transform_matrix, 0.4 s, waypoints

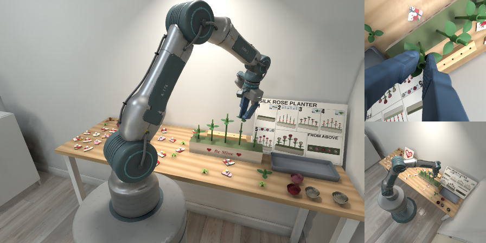R 513 -325 239, 12 12 -99, 78 60 17, 12. Base. Camera -380 -281 600, 87 25 -41, 27 -96 -2
matrix: -0.614 0.780 0.123 0.513 0.789 0.603 0.116 -0.325 0.017 0.168 -0.986 0.239; gripper: 0.012
base: 0.000 0.000 0.000

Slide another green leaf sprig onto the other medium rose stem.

matrix: -0.540 0.830 0.141 0.536 0.842 0.531 0.095 -0.331 0.004 0.170 -0.986 0.222; gripper: 0.000
base: -0.001 0.000 0.000
